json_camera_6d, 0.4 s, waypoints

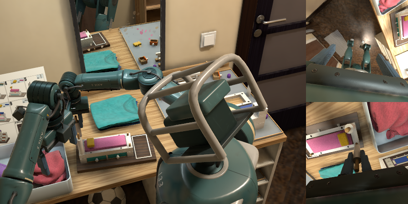R -296 89 1498, 2 76 65, -98 13 -13, 19. L -249 141 1023, 1 76 65, 45 -59 67, 110. Base. Camera 1205, -1 -76 -65
{"right": {"position": [-0.296, 0.089, 1.498], "rotation": [0.179, 0.636, -0.751, -0.984, 0.129, -0.125], "gripper": 0.019}, "left": {"position": [-0.249, 0.141, 1.023], "rotation": [-0.893, -0.284, 0.349, 0.450, -0.588, 0.672], "gripper": 0.110}, "base": [0.000, 0.000, 0.000]}

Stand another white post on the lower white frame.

{"right": {"position": [-0.294, 0.102, 1.506], "rotation": [0.177, 0.636, -0.751, -0.984, 0.128, -0.124], "gripper": 0.009}, "left": {"position": [-0.250, 0.141, 1.023], "rotation": [-0.893, -0.284, 0.349, 0.450, -0.588, 0.672], "gripper": 0.110}, "base": [0.000, 0.000, 0.000]}
